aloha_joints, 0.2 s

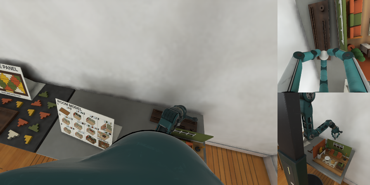R joints 16 -4 118 -19 -65 -154, 434 -139 196, 20 -9 -98, -74 64 -21, 22, tips 0 -18 151, 17 10 151, -17 10 152. Torso joints 840. Base. Camera 98 17 922, 54 13 -83, 24 -97 0
[0.277, -0.065, 2.057, -0.328, -1.139, -2.686, 0.15, 0.000, -0.018, 0.151, 0.017, 0.010, 0.151, -0.017, 0.010, 0.152, 0.840, 0.000, 0.000, 0.000]

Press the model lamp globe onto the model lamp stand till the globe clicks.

[0.429, -0.053, 2.110, -0.324, -1.195, -2.708, 0.05, 0.000, -0.010, 0.147, 0.005, 0.002, 0.145, -0.004, 0.003, 0.146, 0.840, 0.000, 0.000, 0.000]
